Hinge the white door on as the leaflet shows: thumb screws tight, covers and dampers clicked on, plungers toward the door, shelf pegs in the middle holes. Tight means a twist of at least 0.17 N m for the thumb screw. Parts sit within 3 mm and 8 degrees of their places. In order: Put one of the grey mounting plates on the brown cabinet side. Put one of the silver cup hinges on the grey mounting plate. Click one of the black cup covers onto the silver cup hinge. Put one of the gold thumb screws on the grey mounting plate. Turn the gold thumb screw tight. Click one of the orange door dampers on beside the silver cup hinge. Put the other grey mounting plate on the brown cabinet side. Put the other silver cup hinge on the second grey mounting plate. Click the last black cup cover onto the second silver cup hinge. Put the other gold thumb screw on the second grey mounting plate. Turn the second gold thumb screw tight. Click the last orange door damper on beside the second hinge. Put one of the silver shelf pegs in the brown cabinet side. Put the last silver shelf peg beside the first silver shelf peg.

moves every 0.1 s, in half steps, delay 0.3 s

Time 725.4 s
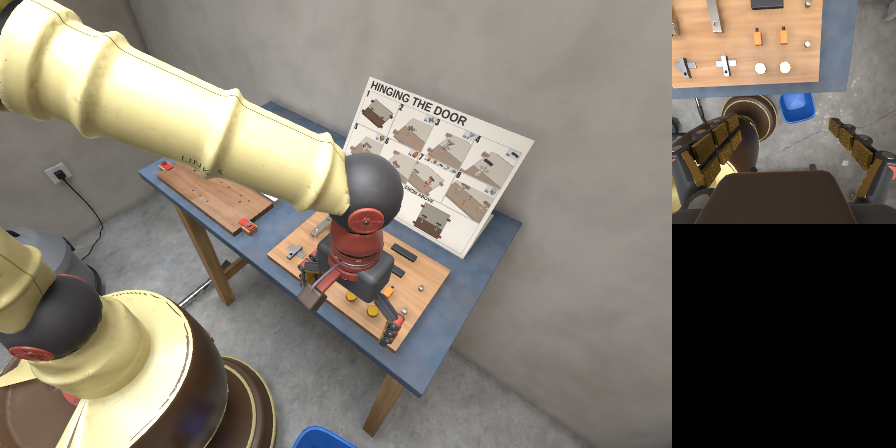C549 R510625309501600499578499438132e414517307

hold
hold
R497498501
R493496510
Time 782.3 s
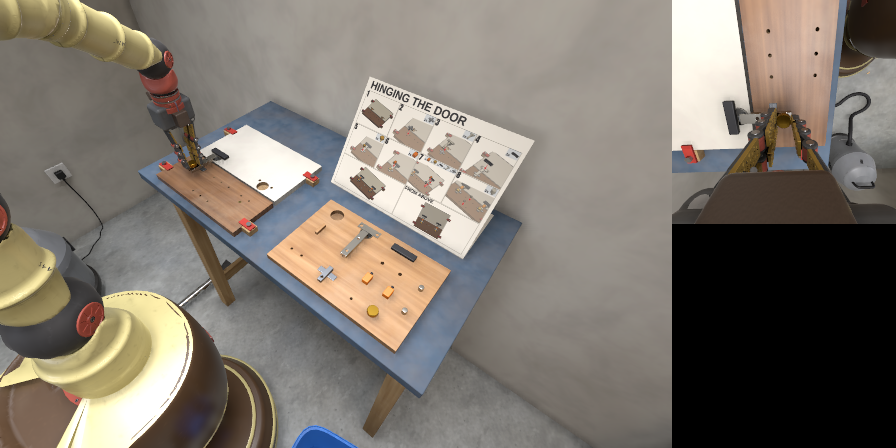C549 R400646438499600499431498428022e396527346

hold
hold
hold
hold
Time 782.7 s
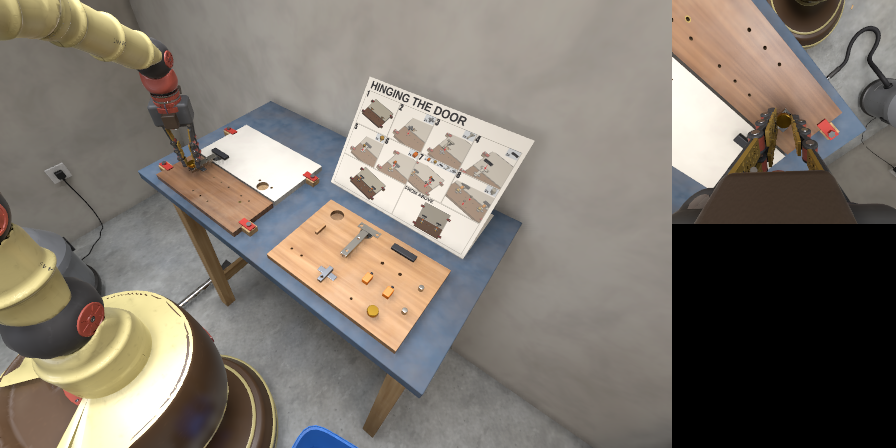C549 R401646439498600499401498484022e395527346

hold
hold
R501498498502492501500
R501496496502454501500
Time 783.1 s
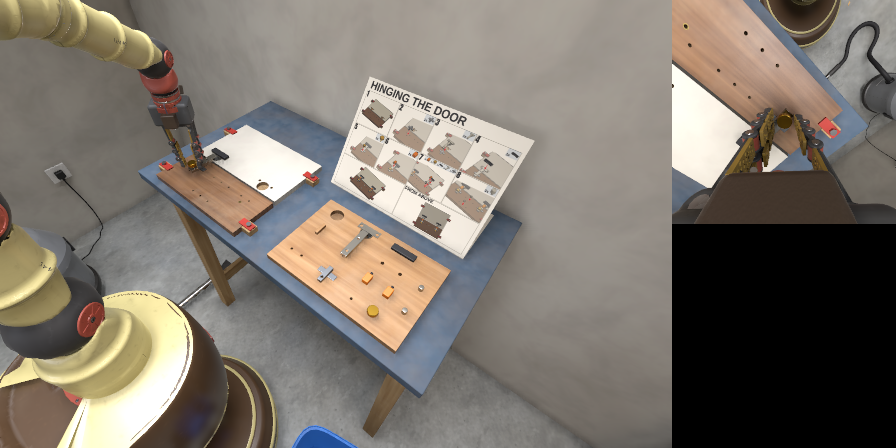C549 R401646438498600499401498486034e395527346

R501496496500412500500
R501496496500386500500
R499498497500380500500
R499498497500380500500
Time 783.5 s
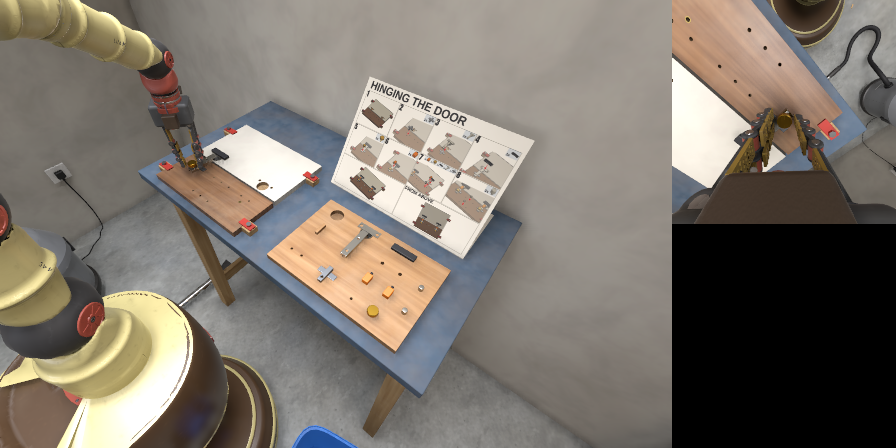C549 R401646438498600500403498475033e395527346

R499496497500380500500
R501496498500380500500
R501496496500382500500
R501496496500382500500
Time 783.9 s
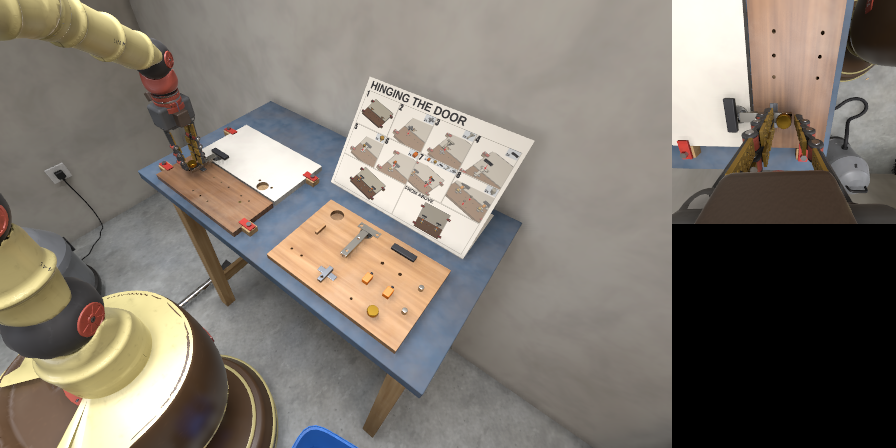C549 R401646437499600498452498412033e395527346

R501496496502380501500
R501496498502380501500
R501498498500380500500
R501498498500380500500
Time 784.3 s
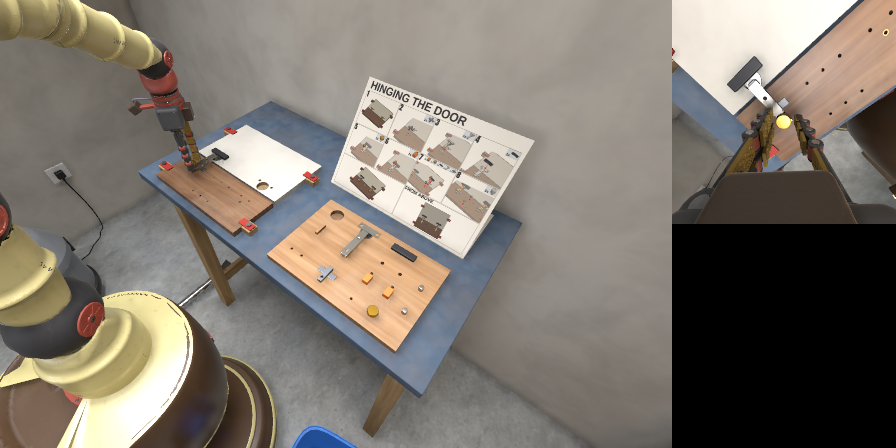C549 R401646436501600498533498406033e395527346

R501496498500380500500
R501496496500382500500
R499496497501382498500
R499498497501380498500
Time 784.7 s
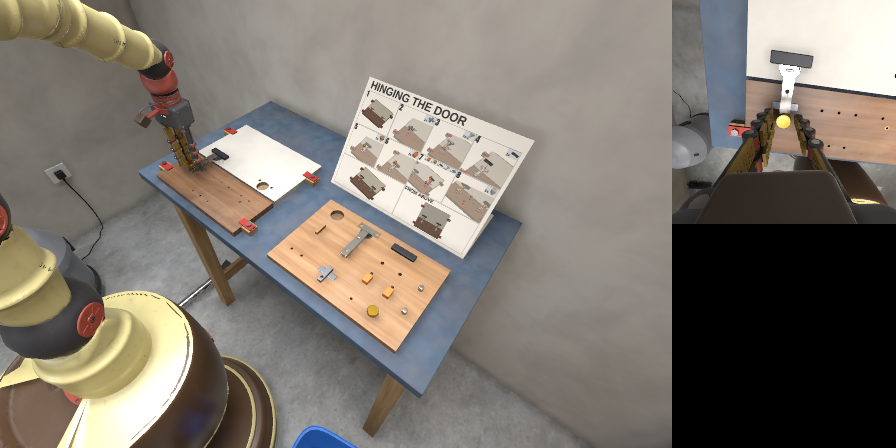C549 R402647436501600500592499462033e395527346

R499496497500380500500
R501496496500380500500
R503496499500382500500
R501496498500382500500
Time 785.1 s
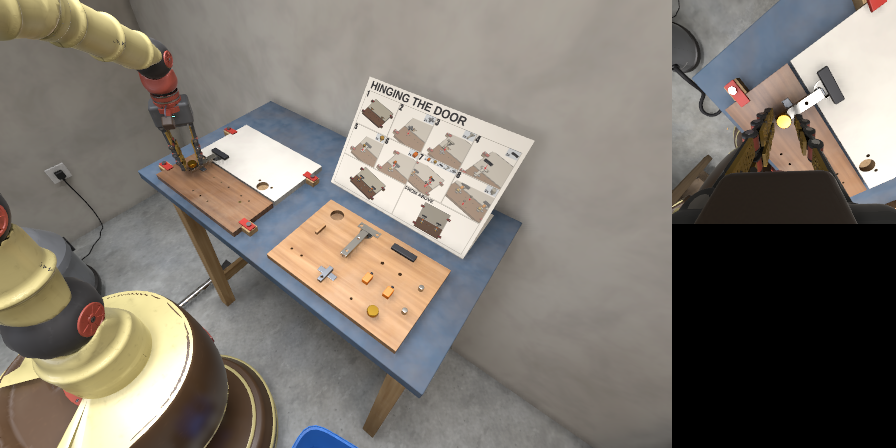C549 R403646436502600501590498543033e395527346

R501496498500380500500
R501496498502380501500
R501496496502380501500
R499496496500382500500
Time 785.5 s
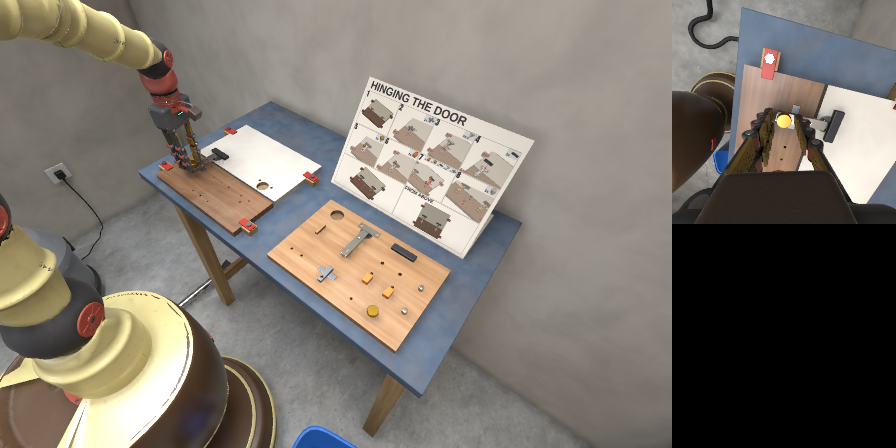C549 R404646437500600501529499596033e395527346

R499498496500380500500
R501498498500380500500
R501498498500388500500
R501496498500428500500
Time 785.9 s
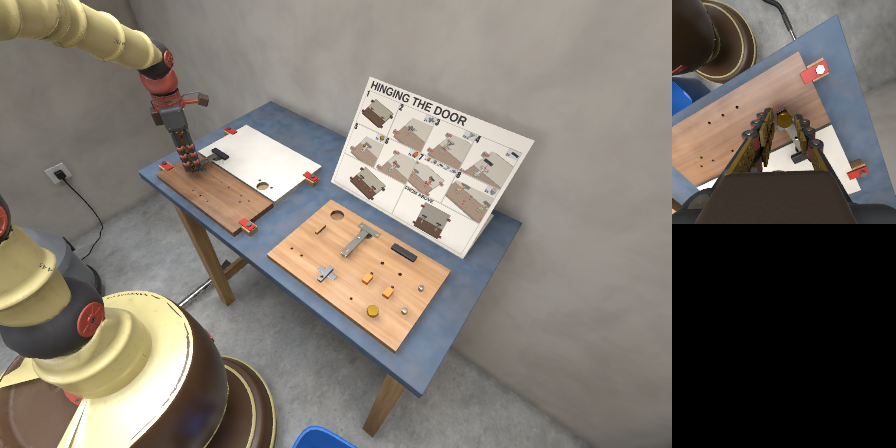C549 R403646438499600501448498586033e395527346

R499496497500470500500
hold
R501496496502500501467
hold
